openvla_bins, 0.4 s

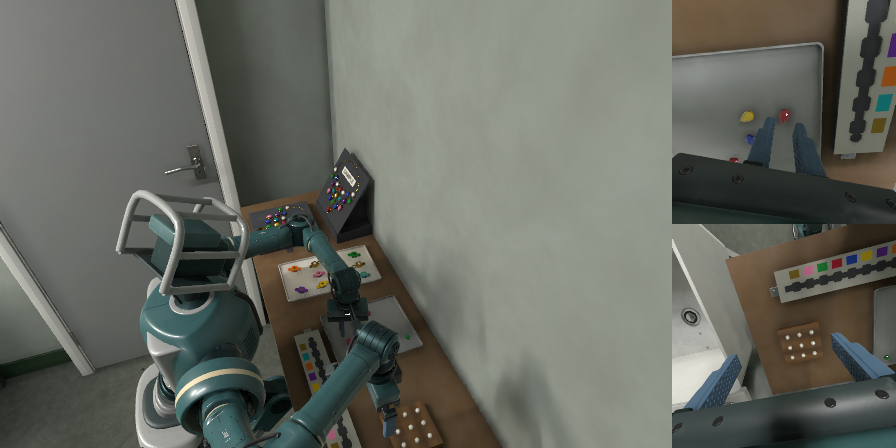R 85 371 948, 5 78 63, -31 -59 75, 110. L 36 308 1319, 5 78 63, -100 4 2, 23. Base. Camera 1124, -5 -78 -63

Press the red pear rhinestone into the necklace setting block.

128 128 128 128 128 128 255 128 133 131 128 125 126 54 128 128 128
